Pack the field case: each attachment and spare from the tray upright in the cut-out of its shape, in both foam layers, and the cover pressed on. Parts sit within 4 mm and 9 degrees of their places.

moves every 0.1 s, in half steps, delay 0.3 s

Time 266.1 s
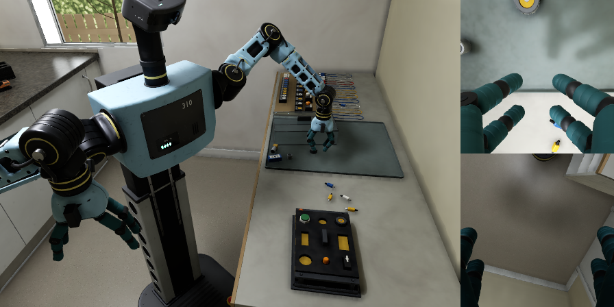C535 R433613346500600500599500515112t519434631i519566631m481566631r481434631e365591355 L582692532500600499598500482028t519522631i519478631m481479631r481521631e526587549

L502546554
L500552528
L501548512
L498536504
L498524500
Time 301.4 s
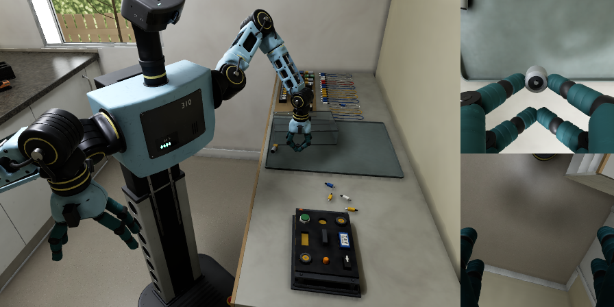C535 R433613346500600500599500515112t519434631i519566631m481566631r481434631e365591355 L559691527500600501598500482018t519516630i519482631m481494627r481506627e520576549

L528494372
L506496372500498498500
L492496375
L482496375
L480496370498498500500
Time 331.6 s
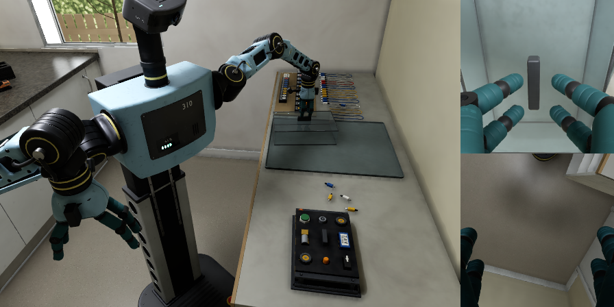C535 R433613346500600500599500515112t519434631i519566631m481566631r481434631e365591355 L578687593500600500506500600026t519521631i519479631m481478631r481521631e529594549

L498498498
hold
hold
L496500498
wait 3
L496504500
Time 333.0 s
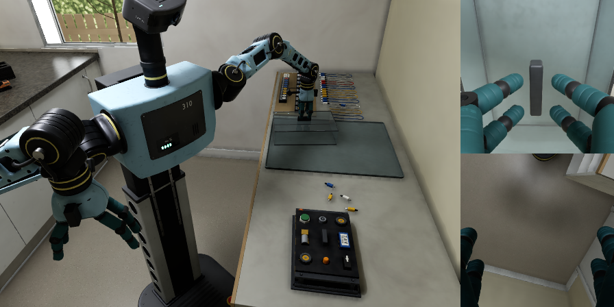C535 R433613346500600500599500515112t519434631i519566631m481566631r481434631e365591355 L577689592500600500506500600026t519521631i519479631m481478631r481521631e528594549

L498510500
L496506500
hold
hold
hold
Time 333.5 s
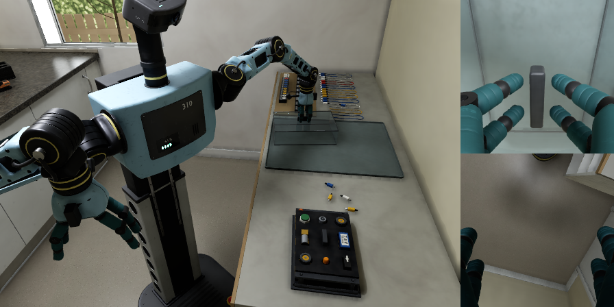C535 R433613346500600500599500515112t519434631i519566631m481566631r481434631e365591355 L577693592500600500505500600026t519521631i519479631m481478631r481521631e530597548

Lt500496500i500504500m500505500r500495500
hold
Li500504500
Lt500496500i500504500m500505500r500495500
Lt500496500i500504500m500505500r500495500
Li500504500
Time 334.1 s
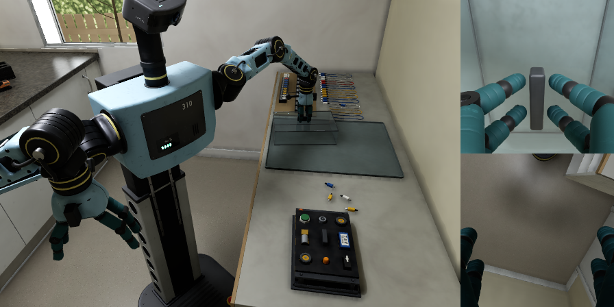C535 R433613346500600500599500515112t519434631i519566631m481566631r481434631e365591355 L577694592500600500506500600020t519518631i519482631m481482631r481518631e530597548

Lt500496500i500504500m500505500r500495500
Lt500496500i500504500m500499500r500501500
Lt500496498i500507497m500508497r500492497
Lt500486493i500524488m500525487r500476487
Lt500476486i500537475m500538474r500463474
Lt500474484i500539471m500540470r500460470
Lm500539471r500461471
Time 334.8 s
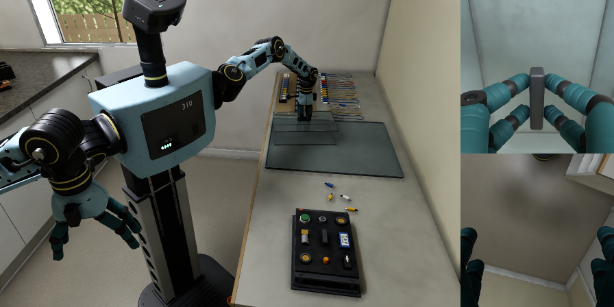C535 R433613346500600500599500515112t519434631i519566631m481566631r481434631e365591355 L577693592500600500506500600011t519513631i519486631m481486631r481514631e530597548

hold
hold
hold
L498496500
hold
L498494500
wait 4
R496490500e500490500 L498488500e500490500
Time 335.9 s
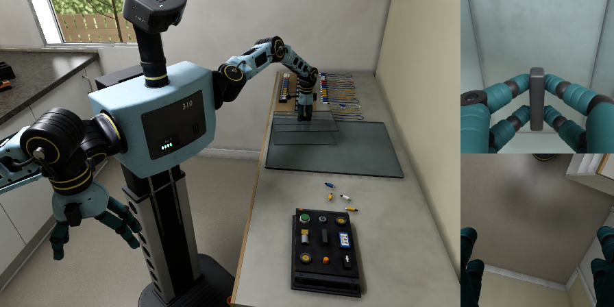C535 R434613346500600500599500515112t519434631i519566631m481566631r481434631e365591355 L577693592500600500506500600007t519511629i519488630m481488630r481511630e530597548

R496474500e500474500 L498472500e500474500
R496456500e500454500 L498452500e500454500
R496442498e502442500 L498434498e498438500
R496434498e504438500 L498426498e496432502
R496438498e504442498 L496430498e496438502
R496448500e502448500 L498442500e498446502
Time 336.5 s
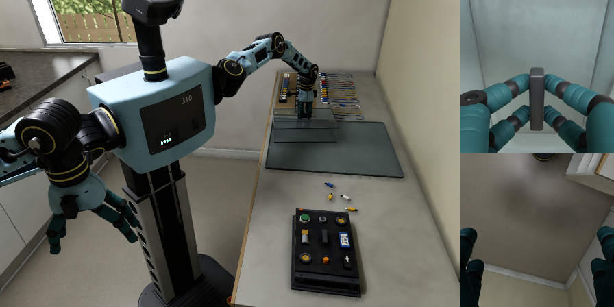C535 R433608346500600500599500515112t519434631i519566631m481566631r481434631e365588355 L577688592500600500506500600007t519511629i519488630m481488630r481511630e529593548

R498456500e498452500 L498452500e502454500
R498470500e498462500 L498466500e504466498
hold
R496496498
hold
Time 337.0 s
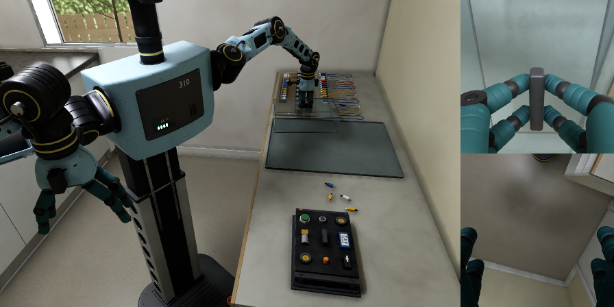C535 R433596346500600500599500515112t519434631i519566631m481566631r481434631e366575355 L577677592500600500506500600007t519511629i519488630m481488630r481511630e529580548

hold
hold
L497496492500502500500t500476486
L499494484502504500500
L502494472502508500500
L504492462500510500500
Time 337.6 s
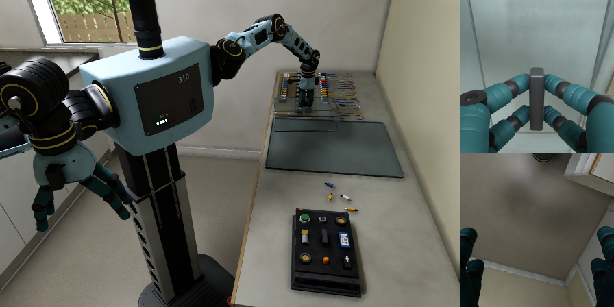C535 R434595346500600500599500515112t519434631i519566631m481566631r481434631e365573355 L577675592500600500506500600007t519511629i519488630m481488630r481511630e529578548

L505492450500514500500
L506492440500518500500
L507492428500522500500
L507494418498524500500
L510492406498526500500
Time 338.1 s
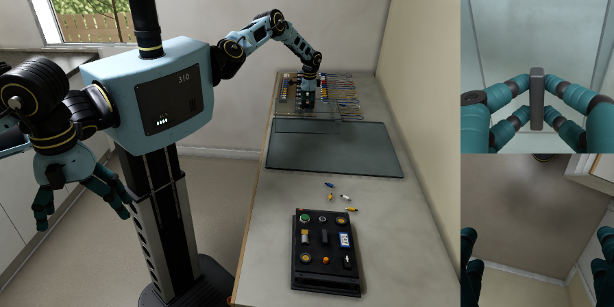C535 R434594346500600500599500515112t519434631i519566631m481566631r481434631e365573355 L578674587500600501510499599007t519511629i519488630m481488630r481511630e529574548

L513490399498528500500
L515488393500530500500
L515488391500532500500e505480490
L513490391498532500500
L511490392498532500500
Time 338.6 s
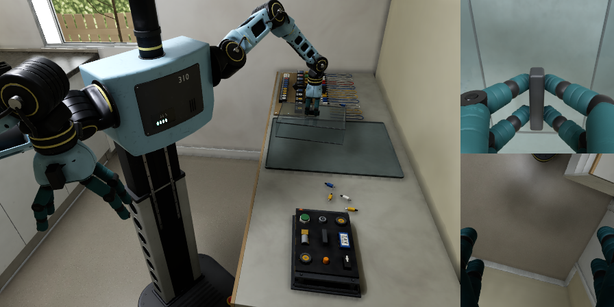C535 R434594346500600500599500515112t519434631i519566631m481566631r481434631e366573355 L580674570500600501527499596007t519511629i519488630m481488630r481511630e528566547

L507490392498532500500
L505490390498532500500
L503492390498530500500
L501492390498530500500
L495492389500530500500
